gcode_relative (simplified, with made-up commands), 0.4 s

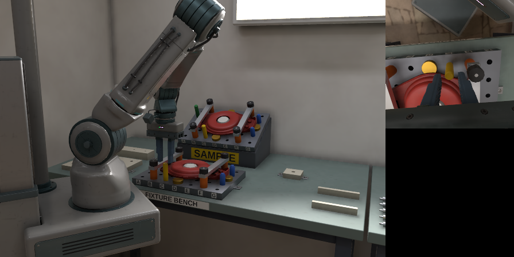R 306 170 97, -2 -2 -100, -62 79 0, 27. Base. Camera -140 -925 455, 44 87 -22, 90 -45 0

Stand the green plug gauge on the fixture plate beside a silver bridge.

G91 G1 X-18.6 Y64.1 Z15.2 A0.0 B0.0 C0.0 S29.8
